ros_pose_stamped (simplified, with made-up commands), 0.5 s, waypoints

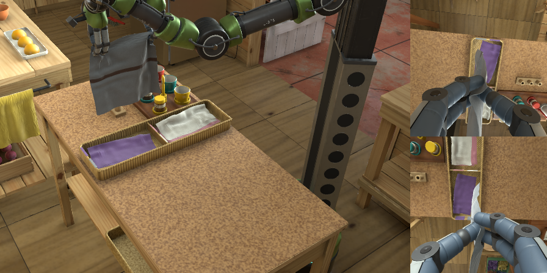R 599 268 496, 4 3 -100, -69 72 0, 0, tips 0 -3 142, 12 3 144, -12 4 145. L 748 379 494, 4 -5 -100, 60 -80 6, 0, tips 0 4 146, 12 -2 147, -12 -5 148. Base. Camera 420 1655 1183, 0 -79 -61, -100 -3 3
right_pose: {position: {x: 0.5994, y: 0.2681, z: 0.4958}, orientation: {x: -0.374, y: 0.927, z: 0.007, w: 0.022}}
right_gripper: {position: 0.0000}
right_thumb: {thumb_x: 0.0000, thumb_y: -0.0030, thumb_z: 0.1415}
right_index: {index_x: 0.0115, index_y: 0.0031, index_z: 0.1444}
right_middle: {middle_x: -0.0115, middle_y: 0.0040, middle_z: 0.1451}
left_pose: {position: {x: 0.7484, y: 0.3791, z: 0.4941}, orientation: {x: 0.949, y: 0.315, z: 0.010, w: 0.028}}
left_gripper: {position: 0.0000}
left_thumb: {thumb_x: 0.0000, thumb_y: 0.0039, thumb_z: 0.1458}
left_index: {index_x: 0.0115, index_y: -0.0018, index_z: 0.1469}
left_middle: {middle_x: -0.0115, middle_y: -0.0048, middle_z: 0.1481}
base: {forward: 0.0000, left: 0.0000, turn_left: 0.000}

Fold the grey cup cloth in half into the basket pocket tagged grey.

right_pose: {position: {x: 0.5991, y: 0.2680, z: 0.4407}, orientation: {x: -0.374, y: 0.927, z: 0.006, w: 0.022}}
right_thumb: {thumb_x: 0.0000, thumb_y: 0.0092, thumb_z: 0.1347}
right_index: {index_x: 0.0115, index_y: -0.0077, index_z: 0.1390}
right_middle: {middle_x: -0.0115, middle_y: -0.0076, middle_z: 0.1389}
left_pose: {position: {x: 0.7490, y: 0.3795, z: 0.4393}, orientation: {x: 0.949, y: 0.314, z: 0.010, w: 0.028}}
left_thumb: {thumb_x: 0.0000, thumb_y: -0.0185, thumb_z: 0.1329}
left_index: {index_x: 0.0115, index_y: 0.0153, index_z: 0.1378}
left_middle: {middle_x: -0.0115, middle_y: 0.0157, middle_z: 0.1374}
base: {forward: -0.0001, left: 0.0000, turn_left: 0.000}
